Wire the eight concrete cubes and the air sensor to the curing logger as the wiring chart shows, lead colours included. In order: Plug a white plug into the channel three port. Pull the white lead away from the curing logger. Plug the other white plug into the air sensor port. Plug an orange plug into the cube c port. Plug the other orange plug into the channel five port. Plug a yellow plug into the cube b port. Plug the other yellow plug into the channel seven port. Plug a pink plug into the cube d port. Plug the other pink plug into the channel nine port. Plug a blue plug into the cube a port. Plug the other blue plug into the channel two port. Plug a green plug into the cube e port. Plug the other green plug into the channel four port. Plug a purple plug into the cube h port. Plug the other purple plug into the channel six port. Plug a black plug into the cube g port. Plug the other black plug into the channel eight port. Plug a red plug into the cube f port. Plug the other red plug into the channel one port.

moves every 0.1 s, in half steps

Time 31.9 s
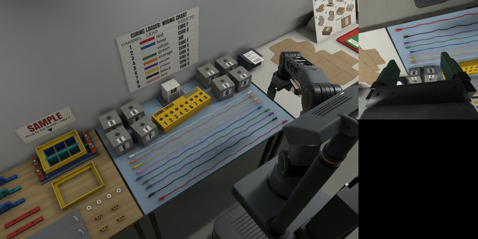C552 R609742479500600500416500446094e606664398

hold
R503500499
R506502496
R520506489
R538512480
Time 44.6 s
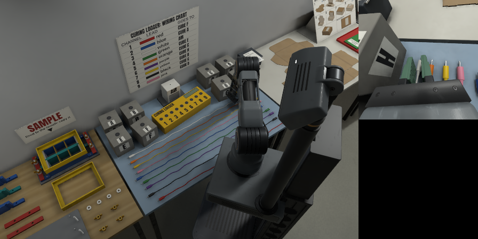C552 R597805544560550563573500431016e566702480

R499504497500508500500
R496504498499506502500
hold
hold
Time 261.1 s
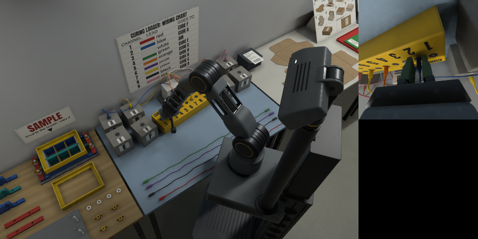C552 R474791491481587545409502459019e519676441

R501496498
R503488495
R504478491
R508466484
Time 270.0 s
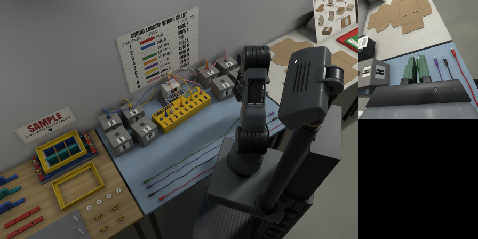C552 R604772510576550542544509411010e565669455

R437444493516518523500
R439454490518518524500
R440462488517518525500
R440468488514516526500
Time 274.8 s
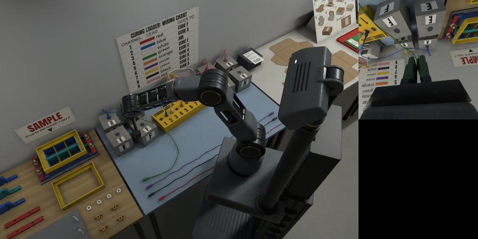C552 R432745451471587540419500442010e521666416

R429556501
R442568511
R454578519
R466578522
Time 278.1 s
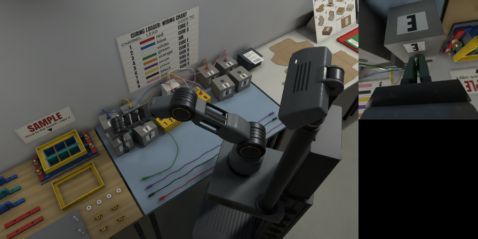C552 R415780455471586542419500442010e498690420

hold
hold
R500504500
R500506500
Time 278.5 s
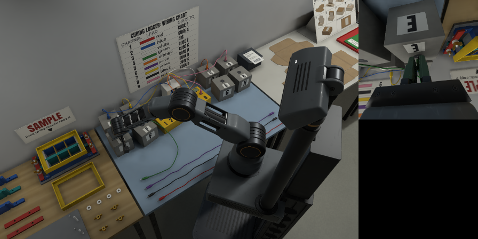C552 R414780455471586542419500442010e498690420

R500510500
R501512498
R499514497
R499518497
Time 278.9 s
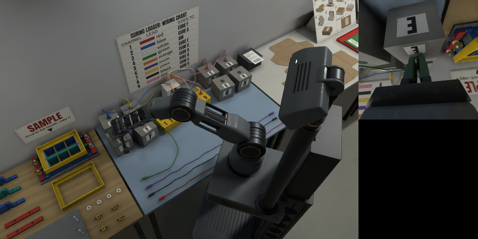C552 R415781455470586542419500442010e498690420

R498520499
R498522499
hold
R500518500
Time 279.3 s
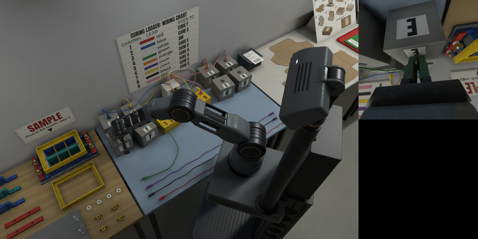C552 R414782455470586542418500442010e497691420

hold
hold
R498512499
R499508497
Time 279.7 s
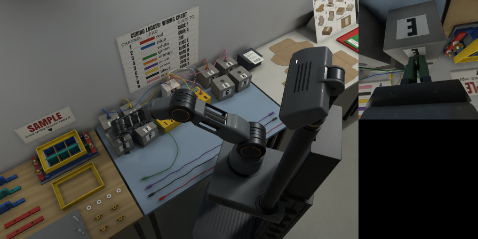C552 R414782455470586542419500442010e497691420

R500504500
R500502500
R500500500
R500498500
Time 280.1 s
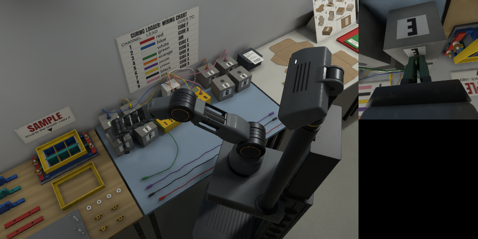C552 R414782455471586542419500442010e498691420

R500496500
hold
hold
R498498499
R498500499500500500514
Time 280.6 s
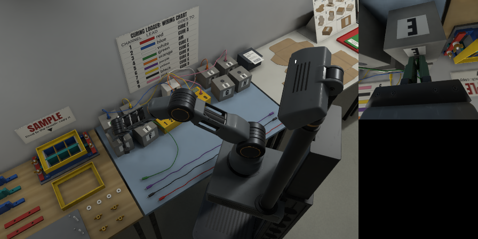C552 R414782455471586541419500442010e498691420

R498500499500500500509
hold
hold
hold
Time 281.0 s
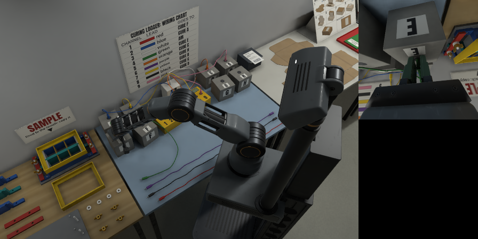C552 R414782455471586541419500442017e498691420

hold
hold
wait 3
R503498499
R503494497
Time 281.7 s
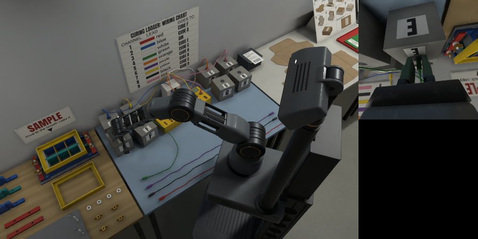C552 R415782455471586541419500442019e498691420

R504488495
R506480492
R512470483
R518464475
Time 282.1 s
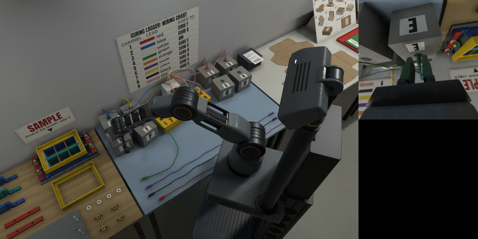C552 R416777452471586541419500442019e500687419

R528464462498502499500
R537470453495504497500
R546484448489506495500
R549500450484510492500
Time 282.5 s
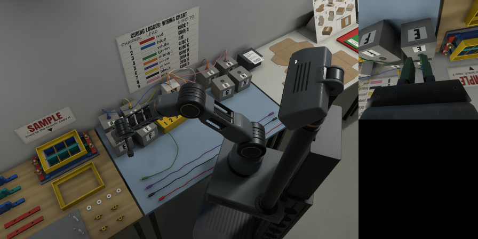C552 R425772442474589537417499445019e506679415

R552516453476512489500
R550522459473516487500
R549524461471518487500
R548526458468516488500
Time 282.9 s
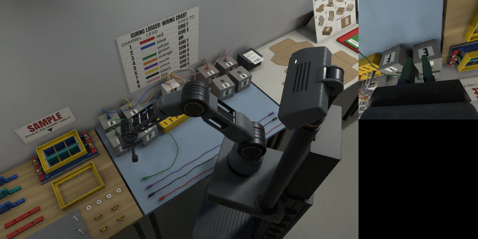C552 R435776433485596522411496455019e509676414

R545526455468516488500
R541522453468518488500
R538520451467518489500
R536516450467516491500
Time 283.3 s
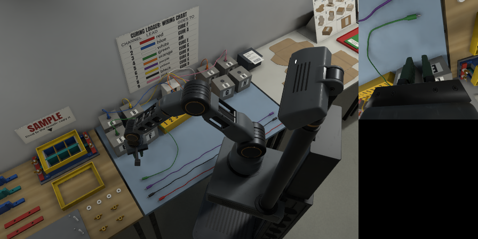C552 R443780423494600501406494467019e510675414

R534512450467516491500
R530510450467518491500
R527508451468518494500
R524506452467518496500
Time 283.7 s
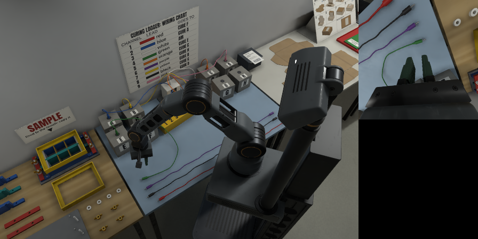C552 R450782412497597478402493481019e511674415

R520502452467518496500
R518500451469518497500
R515498454469520497500
R511496457468520498500
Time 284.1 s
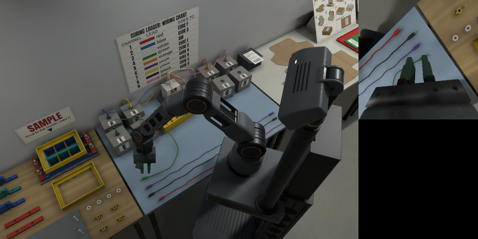C552 R453782402494590457400492497019e511673415

R508494459470522499500
R504494462471524500500
R502492466471524502500
R498492471472524503500
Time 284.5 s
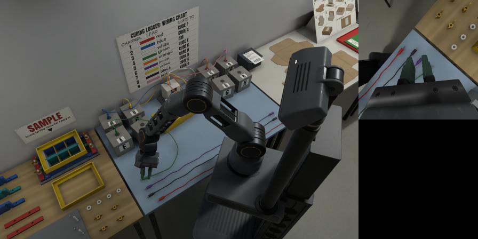C552 R454781394485579441401493515019e511673416

R496494476474526504500
R492494479474526504500
R490494484476528504500
R490494489479528503500
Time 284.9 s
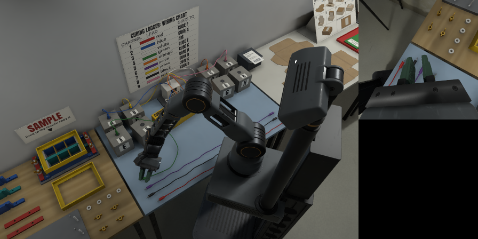C552 R452779390470567432407494536019e511674416

R490496493480530504500
R487496499482532505500
R487498505484532506500
R487500509484532506500
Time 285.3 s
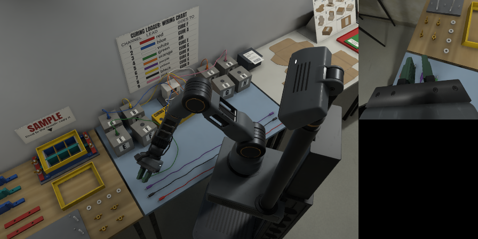C552 R449779390452557433417497556019e511674417

R488504517487534505500
R489508524489534504500
R492508527492536503500
R495510531495536502500
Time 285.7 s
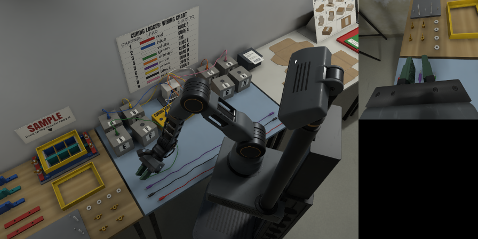C552 R447780395435551444434500576019e509676418

R498514534497536503500
R500516539497536501500
R503522541500534500500
R505528537502532501500
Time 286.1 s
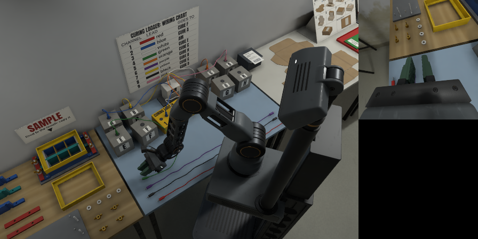C552 R448784403423550461455500589019e508677418

R504536530502524501500
R502544519500516500500
R501550512500510500500
R502552505
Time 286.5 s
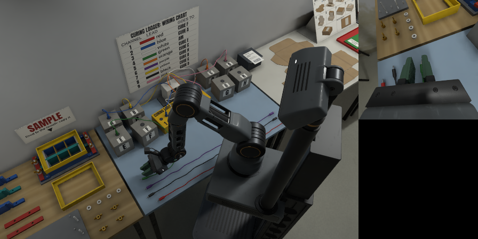C552 R448794407419550470465500594019e502684419

R502544501
R500534500
R500520500
R500510500
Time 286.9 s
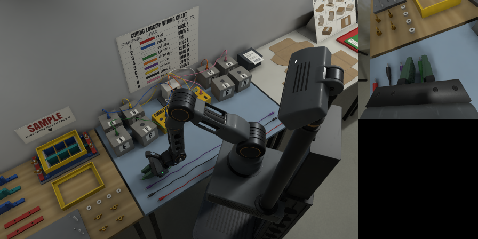C552 R448800407419550470465500594019e498691420

R500502500
hold
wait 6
R500502500
R500504500
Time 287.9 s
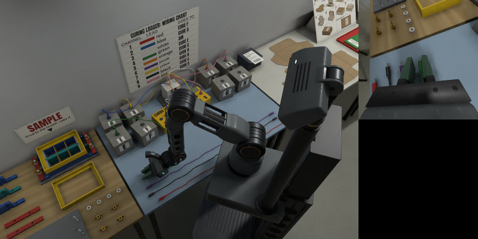C552 R448801407419550470465500594019e497691420

R499510502500502500500
R499514502500504500500
R497518501
R498516499500502500500
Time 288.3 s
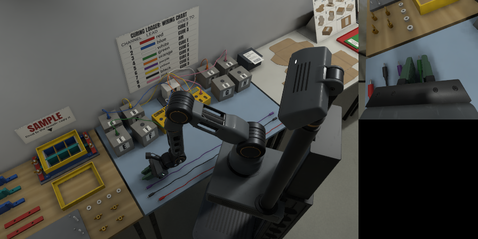C552 R448804407418550472467500594019e496694420

R500514500
R500510500
hold
R500502500
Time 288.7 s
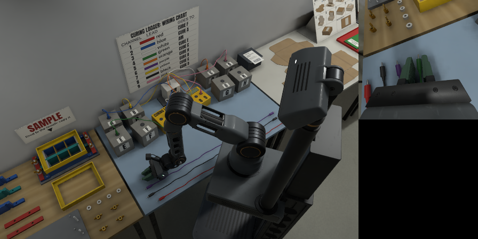C552 R448805407418550472467500595019e495696420

R500502500500500500481
hold
hold
hold
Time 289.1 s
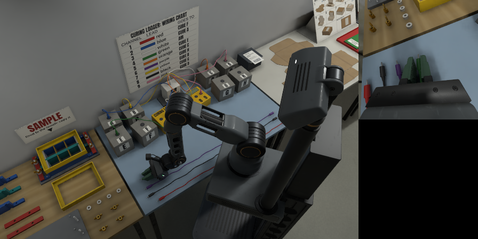C552 R448806407418550472467500595012e495696420

hold
hold
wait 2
R502496501
R503492499
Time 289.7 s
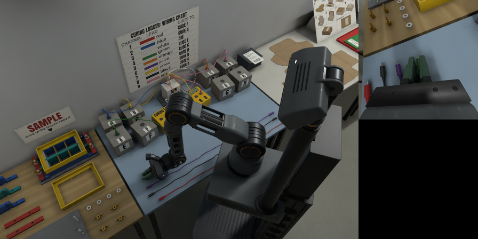C552 R448805407418550472467500595010e495696420

R502482496
R503470495
R503452493
R502438492500498500500
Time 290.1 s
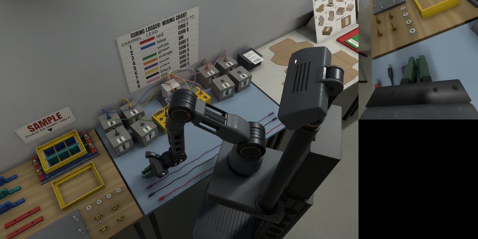C552 R449797406418550472467500595010e498690419

R498426495499494502500
R495418497499490502500
R493414501500484504500
R493414501504478506500
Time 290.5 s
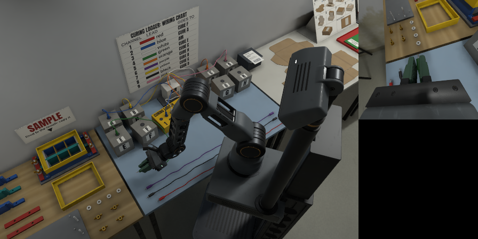C552 R448780405420548465459499591010e509676418

R494420499508474506500
R496426498512472508500
R499436497516472508500
R501444498518472508500
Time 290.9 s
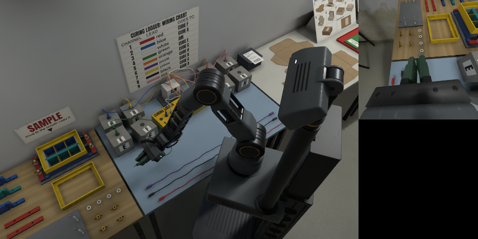C552 R447765405426548454442487581010e521667418

R504452500519472507500
R509458500521470507500
R510464502521472507500
R510468502523474506500
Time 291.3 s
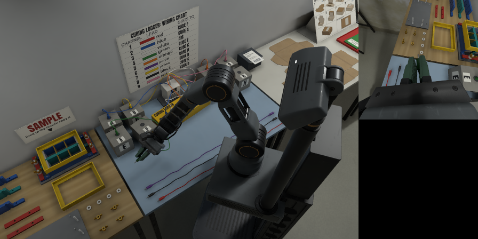C552 R449757405433552447428473564010e528662418

R509472504523474506500
R508474506523474506500
R509476509523476506500
R511476509526476505500
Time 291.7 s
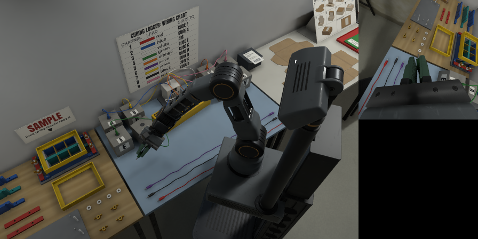C552 R451752407440559446420460544010e534659417

R512478512526476505500
R509480515526478505500
R509484519526478505500
R511484520529478504500
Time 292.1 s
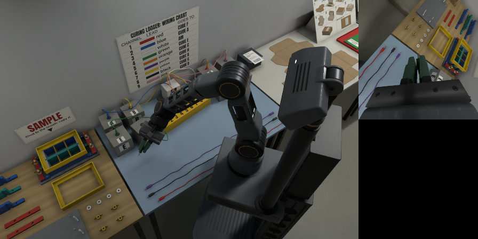C552 R453748410447568449416450521010e539657416

R511484520529478504500
R509482519527478504500
R509482524527478504500
R508482526529480504500
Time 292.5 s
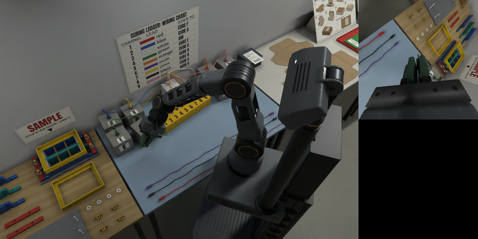C552 R455744415453576456416446497010e543656414

R509482528529480504500
R508482530529480504500
R507482532530480503500
R506482531530482503500
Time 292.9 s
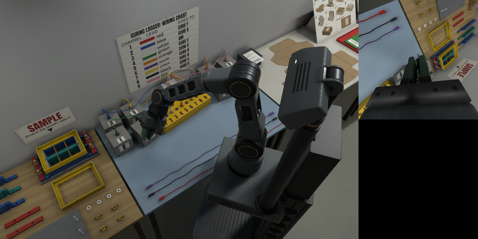C552 R457740421456583466420447473010e547655413

R506480531530482503500
R506478536531482503500
R505476537531482503500
R505476537532484502500
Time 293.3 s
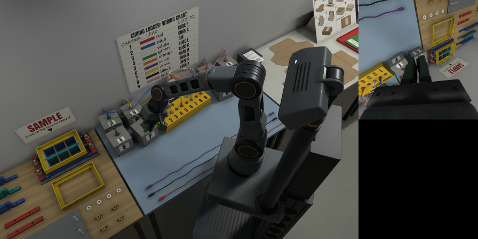C552 R458735429458588480426454451010e550654412

R504474539530484501500
R504472539530484501500
R504472539532484502500
R503470541533484500500
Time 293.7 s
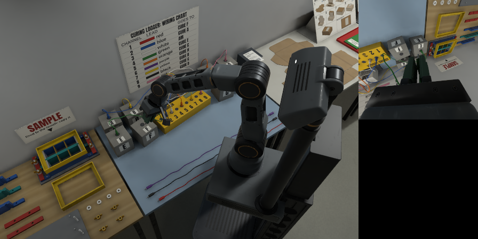C552 R459729437459591496433467434010e553654411

R503466541533484500500
R503464541533486500500
R503464541533486500500
R502462543531486499500
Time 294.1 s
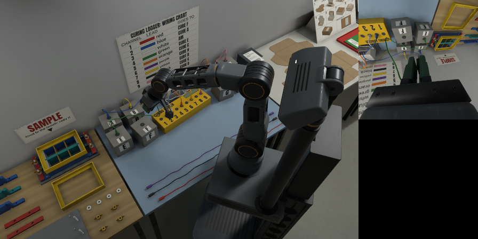C552 R460722446459590513441484421010e556653410

R502462547529488498500
R505462551527490499500
R507464561522492501500
R510462570513496500500
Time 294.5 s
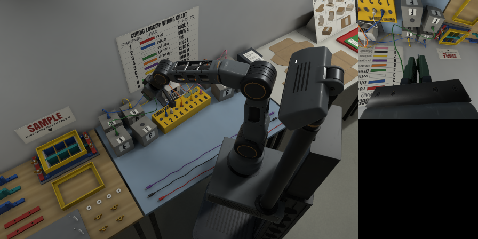C552 R461714458458587525447499415010e558653410

R511462582507500499500
R511464586
R515466588502502501500
R516466591
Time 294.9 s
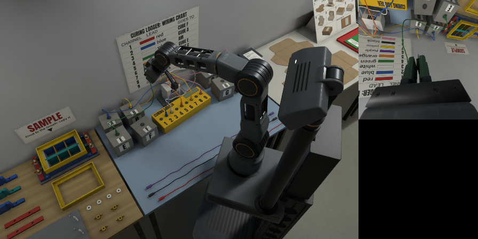C552 R464706476458587527446501416010e554654413

R516472591
R518484590
R524502586
R531518582502498501500
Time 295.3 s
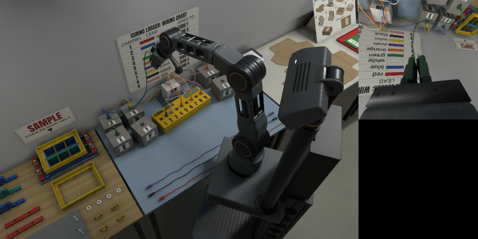C552 R469704494458587527446501416010e550655420

R533536577
R535548567500498500500
R534562546500498500500
R533572528
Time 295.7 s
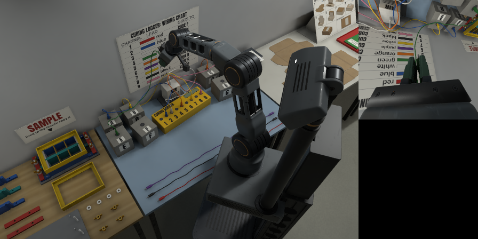C552 R476715507457587526448500414010e548657427

R531584510501498498500
R531588499
R532592493500500500500
R533594491
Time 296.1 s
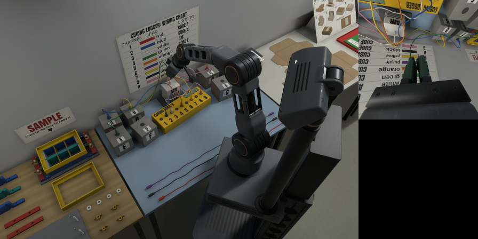C552 R483734506457587526449501414010e548657429

R528596491
R526598492
R521596492
R518596490
